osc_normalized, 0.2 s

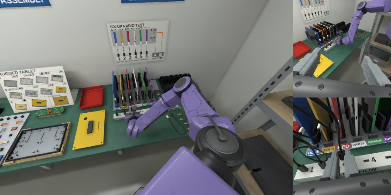R 545 -314 870, 78 -48 -39, -52 -85 0, 16. L 383 217 1187, 13 -95 -29, -98 -8 -18, 94. Base. Head -42 47. Camera 109 -54 1534, 50 -46 -73, -67 -74 0

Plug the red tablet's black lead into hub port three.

[-0.004, 0.000, -0.006, 0.000, 0.000, 0.000, 1.00, 0.000, 0.000, 0.000, 0.000, 0.000, 0.000, -1.00, 0.000, 0.000, 0.000, 0.000, 0.000]
